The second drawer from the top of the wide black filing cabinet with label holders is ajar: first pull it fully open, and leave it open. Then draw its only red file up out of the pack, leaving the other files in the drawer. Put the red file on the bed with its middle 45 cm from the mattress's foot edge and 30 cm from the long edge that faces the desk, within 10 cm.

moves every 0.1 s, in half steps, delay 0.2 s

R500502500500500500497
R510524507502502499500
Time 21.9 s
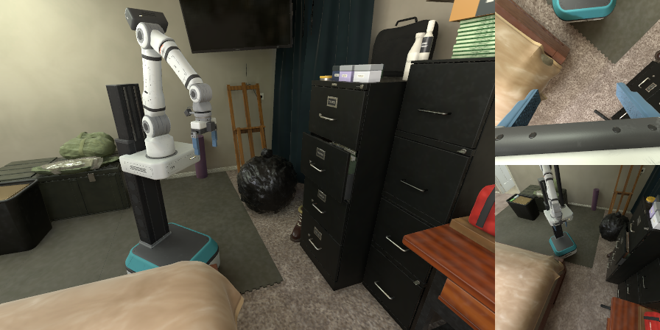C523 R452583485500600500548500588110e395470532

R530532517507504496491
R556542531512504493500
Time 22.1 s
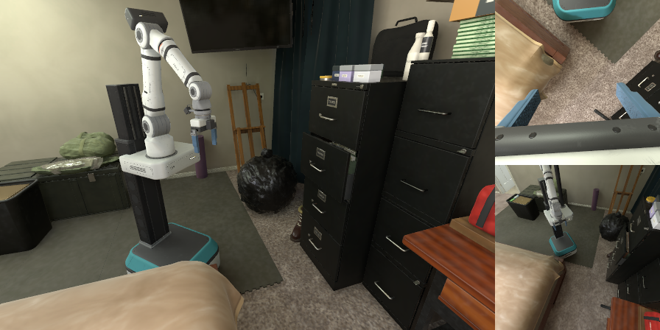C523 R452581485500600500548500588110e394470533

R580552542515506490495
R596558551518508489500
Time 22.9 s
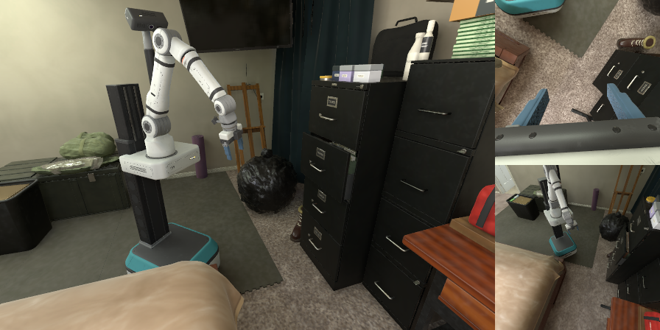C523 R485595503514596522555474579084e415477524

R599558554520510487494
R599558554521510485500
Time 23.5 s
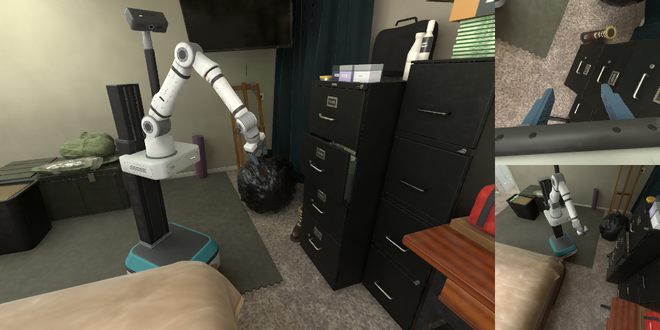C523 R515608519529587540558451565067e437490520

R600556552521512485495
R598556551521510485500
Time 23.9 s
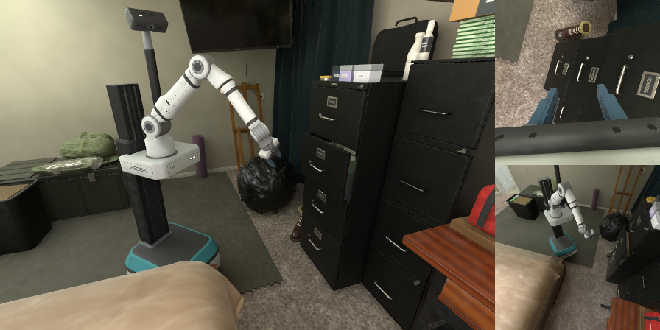C523 R536616530540577550557437553056e451502521

R600556552520510487494
R600554552521510485500
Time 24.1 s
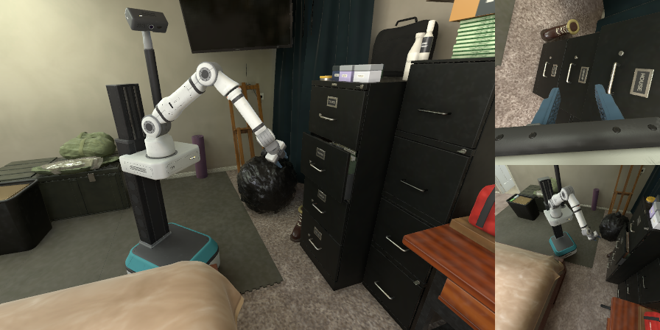C523 R545620536545572554556431546050e457509521

R598556549521510485495
R598554549521510485500
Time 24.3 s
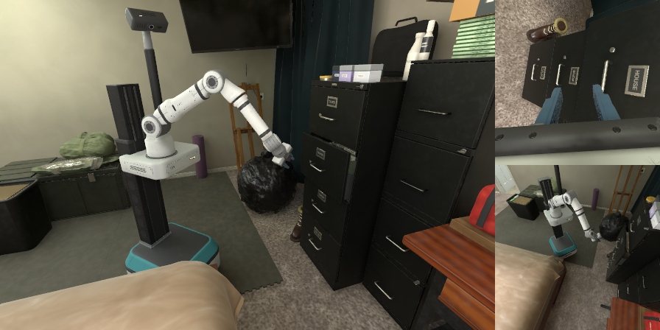C523 R555624541549566557554426539044e463517523

R598554549520512487495
R594552548520512487500
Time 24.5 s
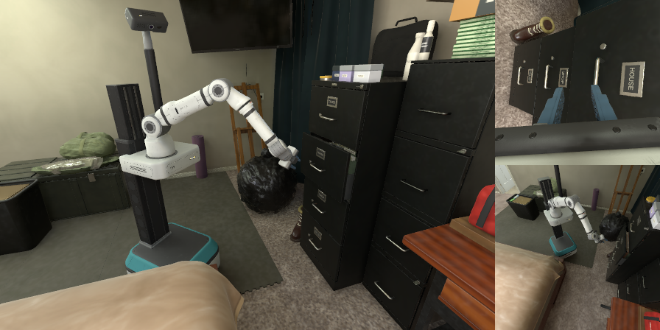C523 R565627546554559560552421532038e468527525

R586550541518510487500
R568542530515508490500
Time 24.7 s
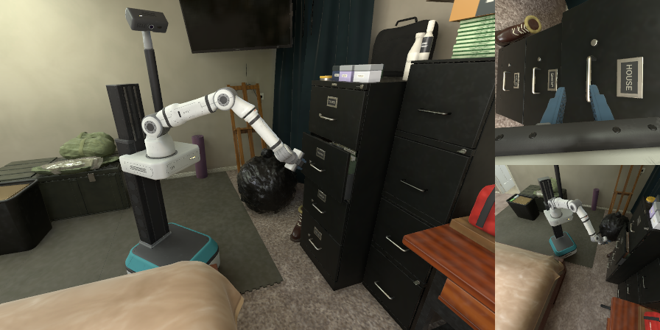C523 R573630550557554561550418526033e473537527

R546534520510506493500
R526524512
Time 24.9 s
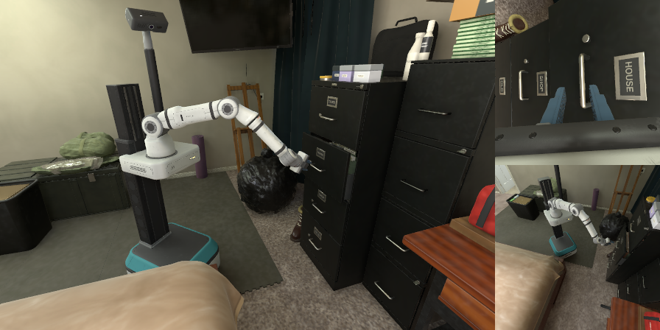C523 R582634555561548563548414519033e476547529

R511520505501502496503
hold
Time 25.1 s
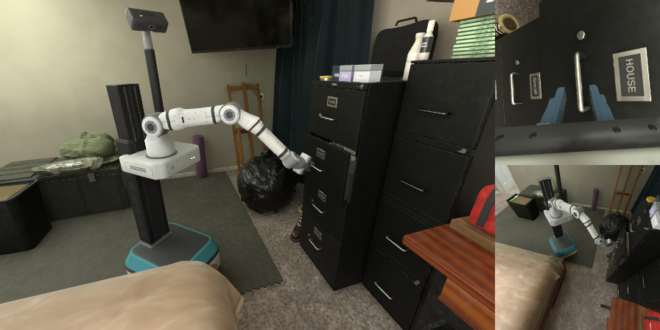C523 R588636557564543564546412514033e478554530

hold
R501516498500500500495
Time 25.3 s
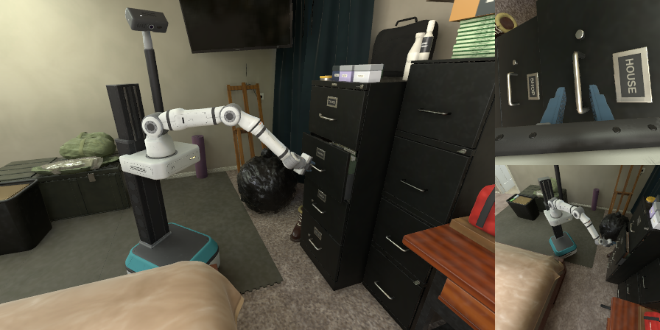C523 R588636558565543563545412513033e478556531

hold
hold
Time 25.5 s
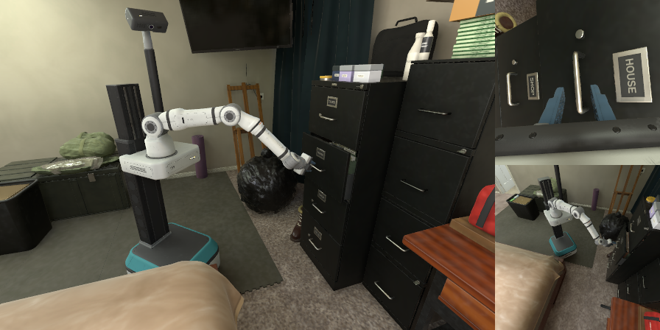C523 R588636558565543563545412513036e478556531

hold
R501520502500500500495
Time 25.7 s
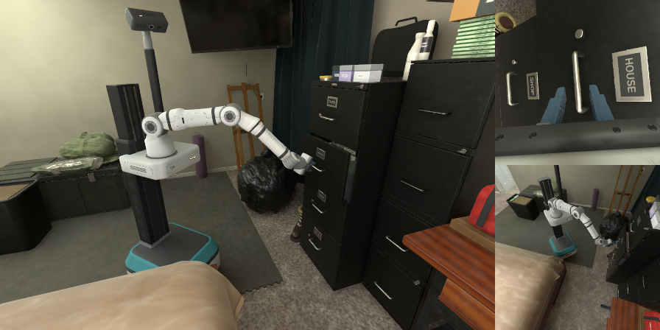C523 R589636558565543563545412513031e478556531

R511528512
R525536522
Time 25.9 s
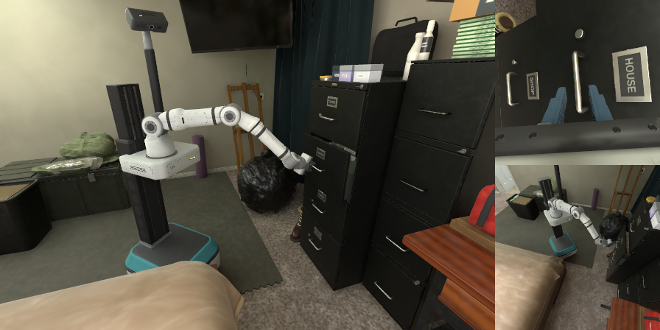C523 R589636558565543563545412513027e478556531

R532542528
R533540530
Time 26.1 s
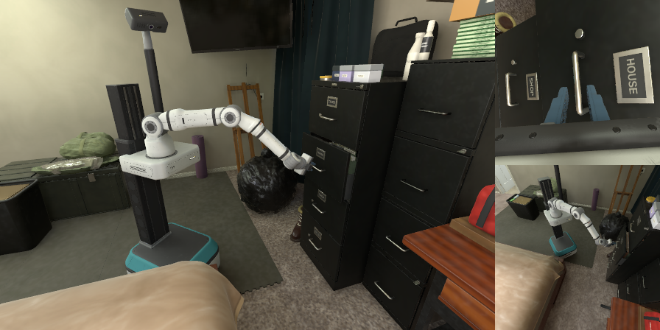C523 R590637559565543563545412514026e478557531

R527536529
R522532523500500500503
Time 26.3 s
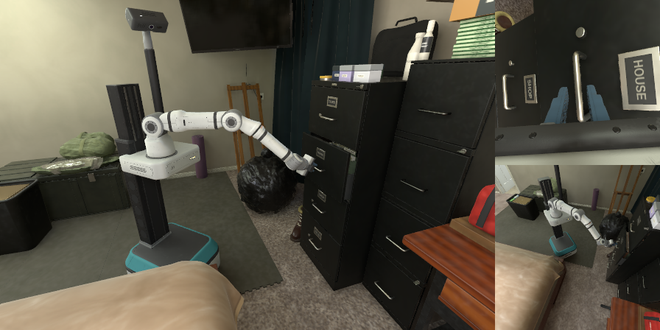C523 R593639561565543563545412514026e479563533

R513526512
hold
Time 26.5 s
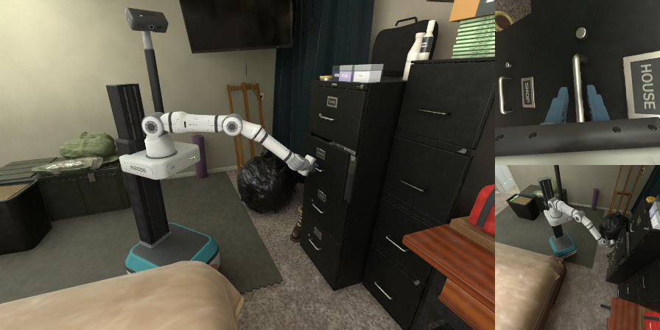C523 R596641564564543563545412514026e479569535

R500516500501500498497
R498516499500500500471
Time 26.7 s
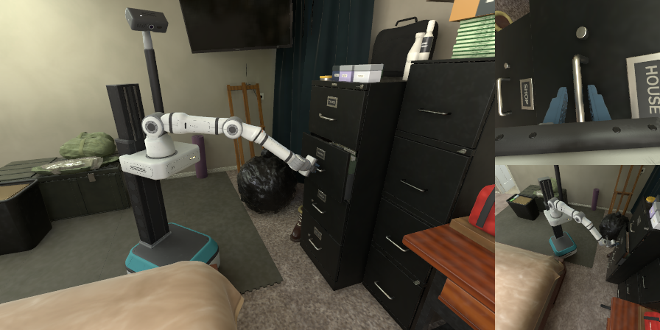C523 R597643566564543563545412514029e479573536

hold
hold
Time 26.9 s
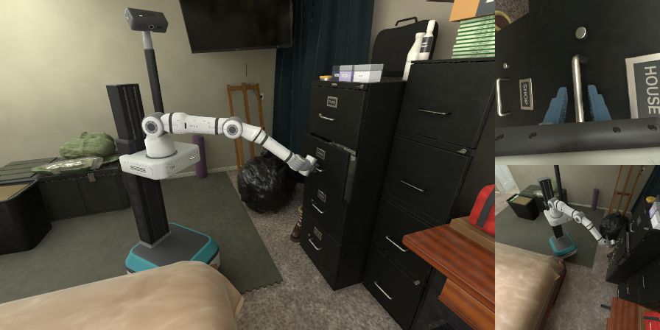C523 R597642566565542564545412513024e479573536

hold
hold
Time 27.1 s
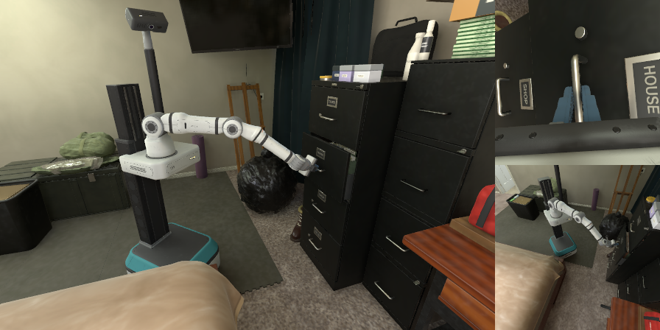C523 R597642566564543563545412514011e479572536

hold
R477522493
R452522486
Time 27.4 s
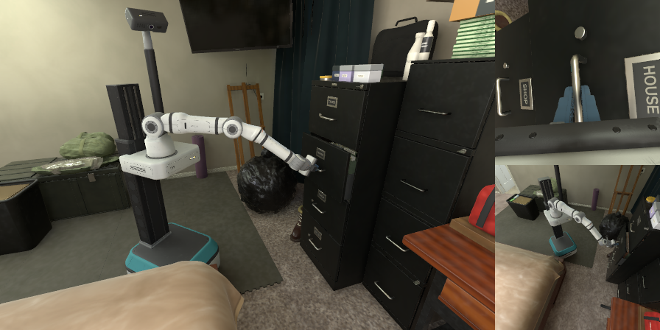C523 R597642566564543563545412514011e479572536

R417522476
R396522470
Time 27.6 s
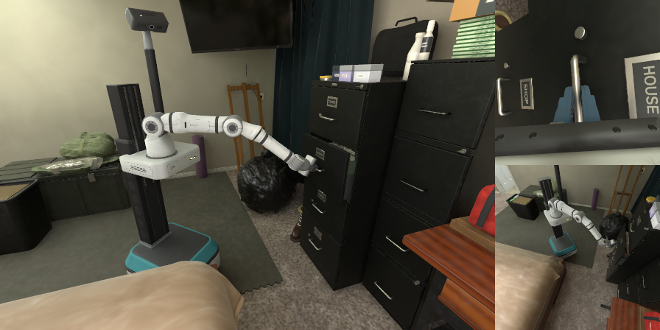C523 R595642565565542563545412514011e479571536

R385522467
R383524466
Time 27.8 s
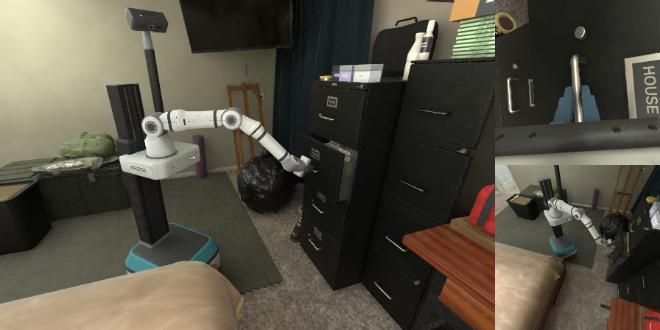C523 R587642563565542563544411513011e479561534

R387522467
R387522467
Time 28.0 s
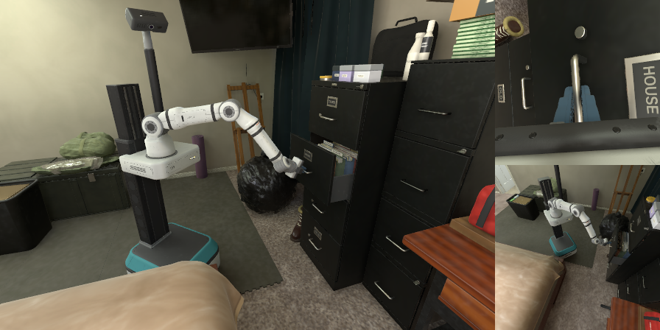C523 R575642559565542563544411514011e477551531

R387522467
R385522467
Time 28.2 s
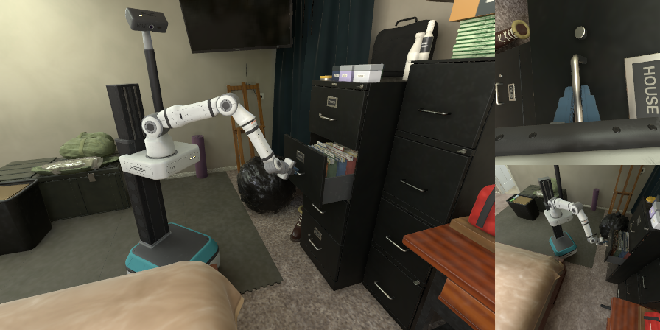C523 R563642556565542563544411514011e475543528

R385522467
R387522467
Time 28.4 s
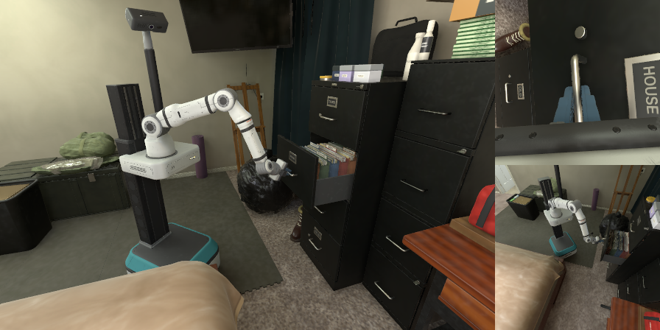C523 R552642552565542563544411514011e473537525

R387522467
R387520467
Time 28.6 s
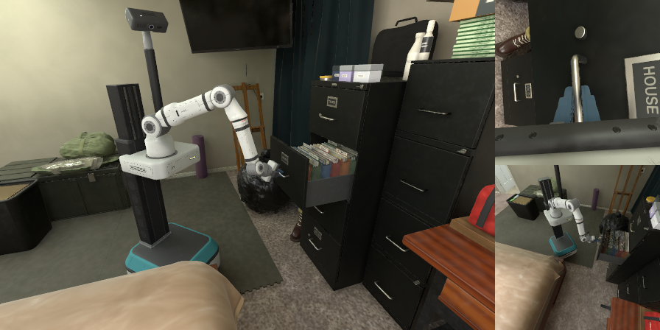C523 R540642549565543563545412514011e470533521

R387520467
R389520468
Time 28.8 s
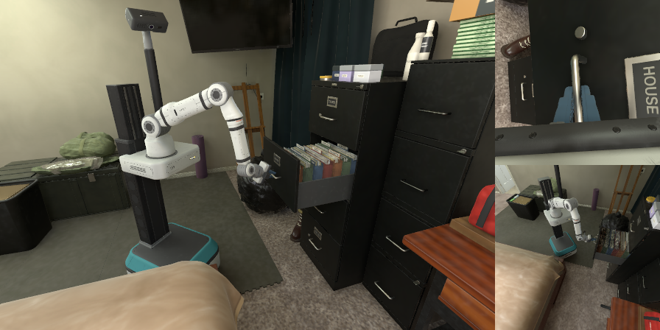C523 R532642546565543563544412514011e468530517

R394520469
R402520472
